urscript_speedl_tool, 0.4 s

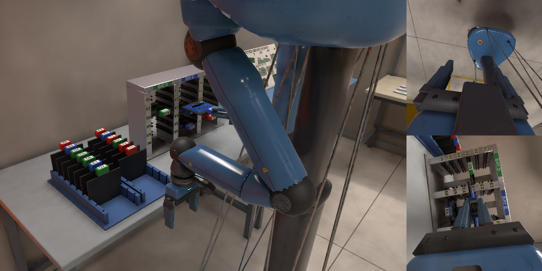R 81 587 1397, -99 -1 15, 1 -100 -1, 20. L -31 668 775, 0 100 0, 65 0 76, 94. Base. Camera 792, 2 45 89, 100 -5 0

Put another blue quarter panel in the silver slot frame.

speedl(in_tool([-0.053, -0.002, 0.083, 0.00, 0.00, 0.00]), a=5) # right
rq_move(255) # right
speedl(in_tool([0.000, 0.000, 0.000, 0.00, 0.00, 0.00]), a=5) # left
rq_move(0) # left
set_base([0.000, 0.000, 0.000])
